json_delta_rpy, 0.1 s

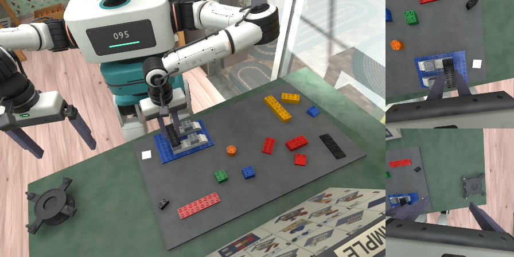R 495 -154 237, 0 0 -100, 0 -100 0, 128. L 370 103 73, 0 0 -100, 23 -97 0, 31. Base. Camera 895 177 718, -64 0 -77, 13 99 -10

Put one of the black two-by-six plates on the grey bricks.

{"left": {"position": {"x": -0.3, "y": -0.1, "z": -0.8}, "grip": 0.17}}
